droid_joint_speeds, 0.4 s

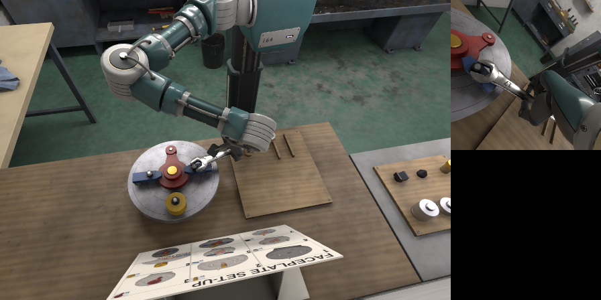R joints 86 57 -100 111 109 -101 -134, 364 -219 92, 3 5 -100, -99 -14 -4, 8, tips 17 32 107, 18 64 108, 6 45 63, -10 43 56, -22 42 51. Torso joints 751. Base. Camera 780 -385 734, -55 19 -82, 30 95 2

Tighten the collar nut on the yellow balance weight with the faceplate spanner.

[-0.03, 0.03, 0.04, -0.07, 0.07, 0.03, -0.08, 1.00, 0.000, 0.000, 0.000, 0.000, 0.000, 0.000, 0.000, 0.000, 0.000, 0.000, 0.000, 0.000, 0.000, 0.000, 0.000, 0.000, 0.000, 0.000, 0.000]
